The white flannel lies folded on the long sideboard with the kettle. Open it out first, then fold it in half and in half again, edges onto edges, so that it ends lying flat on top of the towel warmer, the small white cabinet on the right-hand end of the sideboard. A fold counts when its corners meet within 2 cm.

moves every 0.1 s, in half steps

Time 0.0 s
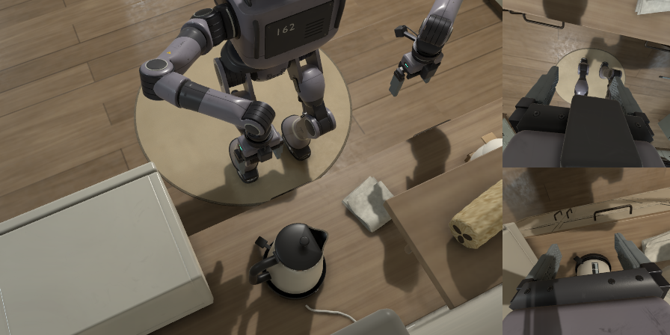C563 R500772391501600499590500543094e437729426 L604764446500600500410500457094e633721512

R500500500500500500494
R520506499502514498500
R551516497509536493500
R573522497511550492500
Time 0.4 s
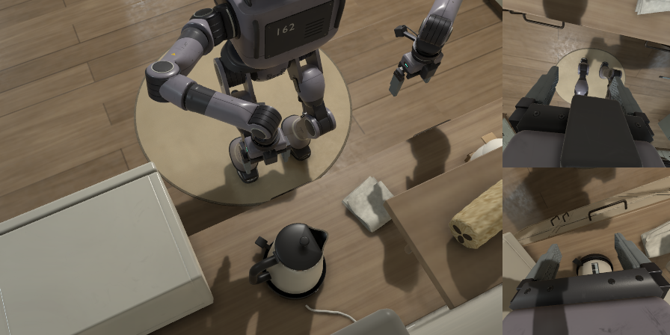C563 R507774390504600503596496527093e441729425 L604764446500600500410500457094e633721512

R579524496512554490500
R581524498512554490494
R581524496512554490500
R581520496512554490494
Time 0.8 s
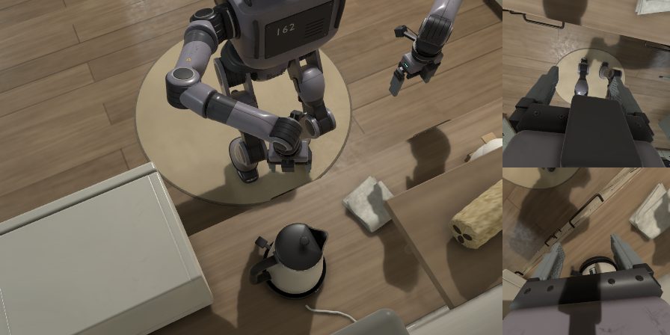C563 R524779390513599509599488488076e453731421 L604764446500600500410500457094e633721512

R579518496512554488500e547506495
R578518495512554488494
R578518495512554490500
R579516497512554490496
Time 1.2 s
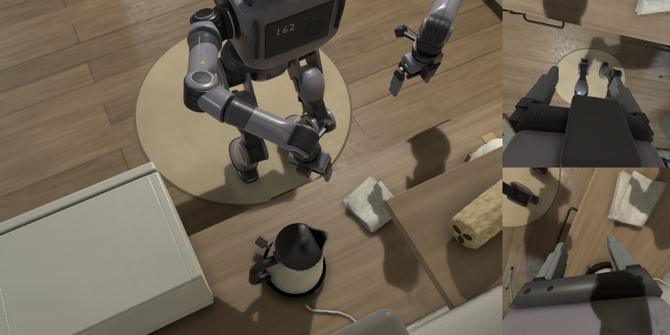C563 R540783389525596511585484450066e464733420 L604764446500600500410500457094e633721512

R579514497512556490500
R579514496512556490500
R578518495512554490500
R578520495512554490500
